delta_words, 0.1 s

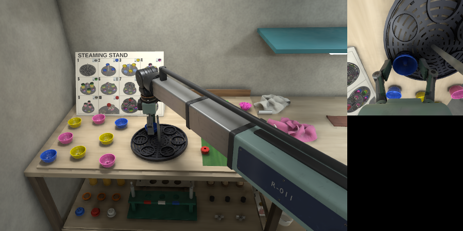R -108 612 854, 0 100 0, -3 0 -100, 68. Base. Camera 1456, -1 55 84, 100 3 0

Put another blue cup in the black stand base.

R left 1 up 12 near 1 B500500500
